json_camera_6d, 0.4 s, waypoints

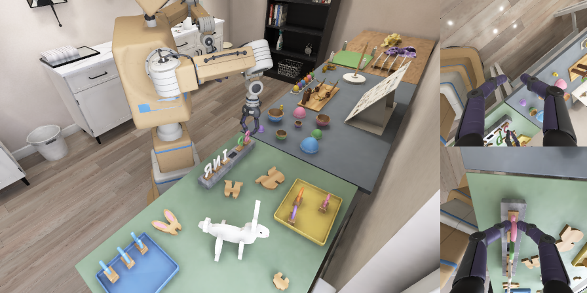R 141 -71 1121, -1 81 58, 78 37 -50, 7, tips 0 -12 146, 0 12 147. L 17 -397 1334, 36 64 68, 88 -47 -3, 23, tips 0 20 146, 0 -20 147. Base. Camera 1547, -2 -75 -66
{"right": {"position": [0.141, -0.071, 1.121], "rotation": [0.623, -0.447, 0.642, 0.782, 0.371, -0.500], "gripper": 0.007, "thumb": [0.000, -0.012, 0.146], "index": [0.000, 0.012, 0.147]}, "left": {"position": [0.017, -0.397, 1.334], "rotation": [-0.299, -0.615, 0.729, 0.885, -0.465, -0.029], "gripper": 0.023, "thumb": [0.000, 0.020, 0.146], "index": [0.000, -0.020, 0.147]}, "base": [0.000, 0.000, 0.000]}

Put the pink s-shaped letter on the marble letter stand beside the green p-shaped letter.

{"right": {"position": [0.141, -0.071, 1.122], "rotation": [0.623, -0.447, 0.642, 0.782, 0.372, -0.500], "gripper": 0.024, "thumb": [0.000, -0.021, 0.146], "index": [0.000, 0.020, 0.147]}, "left": {"position": [0.017, -0.397, 1.334], "rotation": [-0.300, -0.616, 0.729, 0.885, -0.465, -0.029], "gripper": 0.023, "thumb": [0.000, 0.021, 0.146], "index": [0.000, -0.020, 0.147]}, "base": [0.000, 0.000, 0.000]}
